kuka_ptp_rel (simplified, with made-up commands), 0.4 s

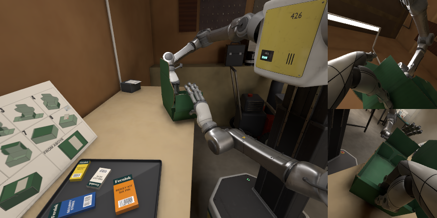R joints 16 84 -42 99 -59 60 86, 418 -392 910, 0 0 -100, -3 100 0, 3, tips 16 36 135, 25 55 136, 6 56 134, -11 57 131. L joints 20 27 -75 106 30 33 -6, 398 -142 946, 25 -95 -18, -4 17 -98, 104, tips 12 -9 134, 28 -150 111, 5 -156 119, -17 -149 113. Torso joints 784. Camera 636 527 1263, -14 -89 -43, -98 17 -4

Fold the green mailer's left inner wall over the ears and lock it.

R: GRIP(0.0)
L: PTP_REL {A1 -0.31, A2 -1.50, A3 0.64, A4 -0.26, A5 0.13, A6 -0.89, A7 -0.65}
